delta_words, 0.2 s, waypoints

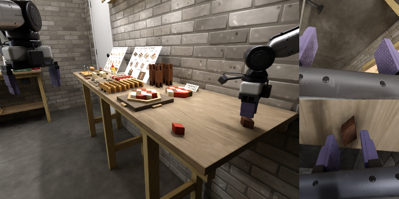R 323 219 509, 0 100 0, 65 0 76, 36. L -318 96 449, 0 100 0, 57 0 82, 94. Base. Camera 274, -1 31 95, 100 3 0

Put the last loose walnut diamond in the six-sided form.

R down 8 L right 0 B500500500
